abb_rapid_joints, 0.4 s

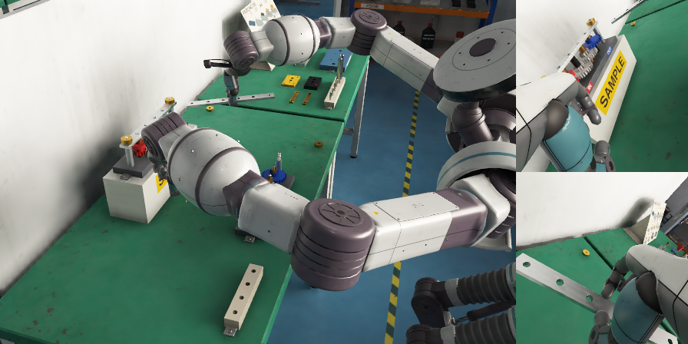R joints 146 29 -102 84 70 -106 109, 883 -184 174, 2 -4 -100, 47 -88 5, 11, tips 25 35 134, 27 77 135, 9 56 79. L joints -29 124 69 88 116 -52 -20, 848 297 154, 5 -4 -100, -70 71 -7, 16, tips 24 -33 133, 26 -84 135, 9 -54 93. Torso joints 281. Base. Camera 265 1194 877, 30 -78 -55, -93 -36 0
T_ROB_R: MoveAbsJ [146.0,29.2,-101.7,83.8,70.4,-105.6,109.2], vmax, fine, tool0;
T_ROB_R: g_MoveTo 11.0;
T_ROB_R: Set_thumb [24.6,35.2,133.6];
T_ROB_R: Set_index [27.1,77.4,135.2];
T_ROB_R: Set_middle [8.6,55.7,78.9];
T_ROB_L: MoveAbsJ [-28.8,123.6,69.4,88.2,116.4,-52.1,-20.5], vmax, fine, tool0;
T_ROB_L: g_MoveTo 16.0;
T_ROB_L: Set_thumb [24.0,-32.7,133.1];
T_ROB_L: Set_index [25.8,-83.9,134.9];
T_ROB_L: Set_middle [8.6,-54.4,92.9];
Set_torso [281.0];
Set_base [0.0,0.0,0.0];

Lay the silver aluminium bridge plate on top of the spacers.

T_ROB_R: MoveAbsJ [147.6,31.0,-99.6,97.4,71.0,-100.5,104.7], vmax, fine, tool0;
T_ROB_R: g_MoveTo 0.0;
T_ROB_R: Set_thumb [26.6,52.7,125.7];
T_ROB_R: Set_index [29.4,61.7,127.0];
T_ROB_R: Set_middle [8.6,54.9,79.4];
T_ROB_L: MoveAbsJ [-28.7,123.6,69.4,88.2,116.4,-52.1,-20.4], vmax, fine, tool0;
T_ROB_L: Set_thumb [23.9,-32.7,133.1];
T_ROB_L: Set_index [25.8,-84.0,134.8];
T_ROB_L: Set_middle [8.6,-53.9,92.3];
Set_base [0.0,0.2,0.0];
